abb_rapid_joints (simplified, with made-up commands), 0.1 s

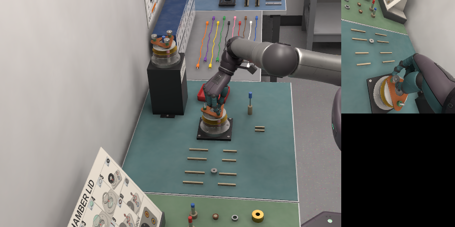R joints -31 66 -71 100 102 87 -121, 552 -24 126, 0 0 -100, 62 79 0, 0, tips 4 35 124, 25 57 125, 7 44 69, -10 42 61, -22 41 55. Torso joints 753. Base. Camera 308 1378 1180, 23 -77 -60, -97 -23 -8
MoveAbsJ [-30.6,66.3,-71.4,100.2,102.3,86.6,-120.8], v10, fine, tool0;
g_MoveTo 0.3;
Set_thumb [4.5,35.5,124.3];
Set_index [25.4,57.5,125.4];
Set_middle [6.6,44.0,68.8];
Set_ring [-9.6,42.4,60.9];
Set_little [-21.5,40.5,55.3];
Set_torso [752.7];
Set_base [0.0,0.0,0.0];

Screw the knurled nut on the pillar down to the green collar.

g_MoveTo 0.0;
Set_thumb [11.1,41.5,123.3];
Set_index [23.0,50.7,122.7];
Set_middle [6.6,44.0,68.9];
Set_little [-21.0,40.6,54.5];
Set_base [-0.1,0.0,0.0];
